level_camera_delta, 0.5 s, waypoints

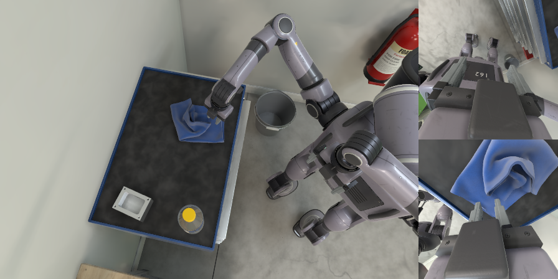R 22 1001 492, -12 99 5, -77 -12 63, 30. L 320 777 207, 0 100 0, -54 0 84, 94. Camera 1070, 0 93 37, 100 0 0

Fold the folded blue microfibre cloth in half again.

R535498501505457506500 L500500500
